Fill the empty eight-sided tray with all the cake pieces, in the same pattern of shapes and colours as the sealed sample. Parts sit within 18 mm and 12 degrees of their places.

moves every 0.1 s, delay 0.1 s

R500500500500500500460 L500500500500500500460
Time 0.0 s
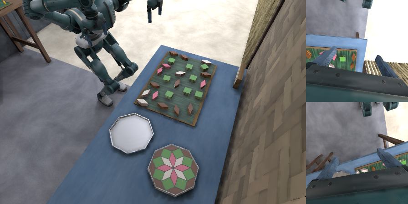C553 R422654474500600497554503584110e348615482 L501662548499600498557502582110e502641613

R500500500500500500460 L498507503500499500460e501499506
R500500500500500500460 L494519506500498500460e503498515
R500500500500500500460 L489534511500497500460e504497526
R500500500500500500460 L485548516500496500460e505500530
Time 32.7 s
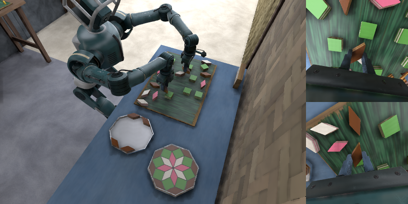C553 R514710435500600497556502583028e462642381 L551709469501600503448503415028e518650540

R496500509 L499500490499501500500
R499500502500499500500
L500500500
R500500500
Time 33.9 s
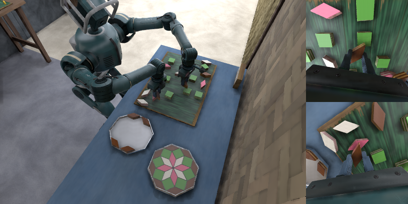C553 R501710418500600497565502576028e447642372 L543709438501600502433502425028e522650515

B500485423
B501484420
B501484420
B501484422
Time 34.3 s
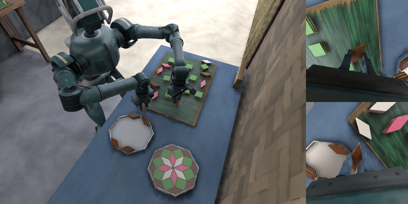C553 R481710394499600497580502560028e419642361 L527709403502600501418502442028e524650484

B500485426
B500487431
B500488439
B501490449
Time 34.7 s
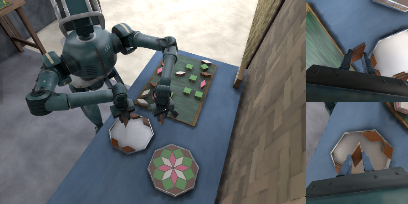C553 R458710375499600497591502541028e389642357 L504709376502600501408502461028e518650454

B501492460
B500494471
B500497483
hold
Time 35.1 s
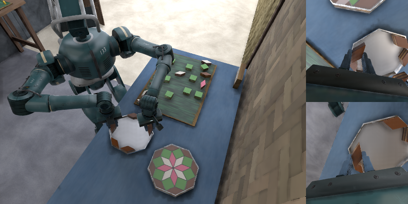C553 R445710368498600498595502531028e372642358 L491709363502600501404502471028e512650438

hold
hold
hold
hold
hold
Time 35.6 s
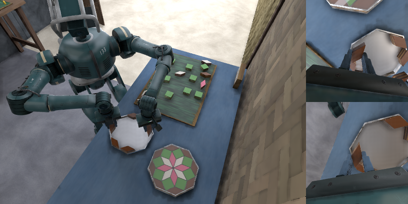C553 R444710368498600498595502531028e371642358 L491709363502600501404502471028e512650437

R498512502500502500500 L498506499500501500500
R497522504500503500500 L496512498500502500500
R497522503 L497515498500502500500
R499515501 L499513499
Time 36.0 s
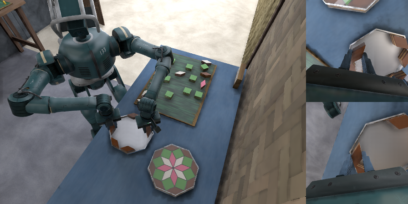C553 R444715369498600498596503528028e371644357 L490712362502600501404502473028e512652436

R498511500 L501514500
R497509500 L502515500
R497505500 L503512500
L502507500
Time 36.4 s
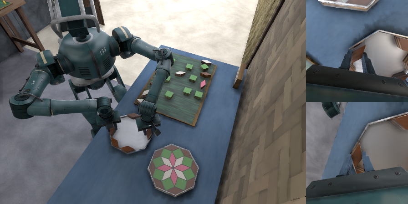C553 R443720369499600497596502528028e371647356 L490718362502600501404502474028e512655435

L501503500
hold
hold
R499501501500500501515 L500500500500500500514
R499501501500500501513 L500500500500500500513
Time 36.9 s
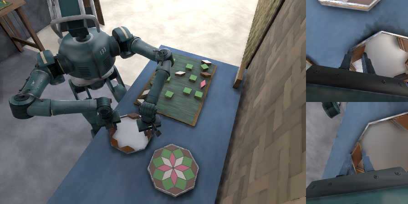C553 R443720369498600497596502528028e371647356 L490720362502600500404502474028e512656435

R500500500
hold
L500499500
R500493500 L500493500
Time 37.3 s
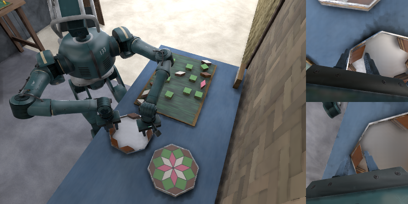C553 R443720369498600498596503528041e371647356 L490720362502600501404502474042e512656435

R501486501 L501486501
R504482504 L511482505500498500500
R509484510500499500500 L523483510501497500500
R514488517500498500500 L539488515501495500500
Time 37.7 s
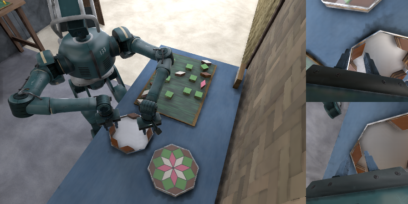C553 R443716370498600498596503528041e371645357 L492715363502600500404502473041e513653437

R517493522501498500500e520492507 L549493519500494500500
R519497525501498500500e523494508 L556497522500494500500
R520499526500498500500 L558499523500494500500
R520500526500498500500 L559499523500494500500
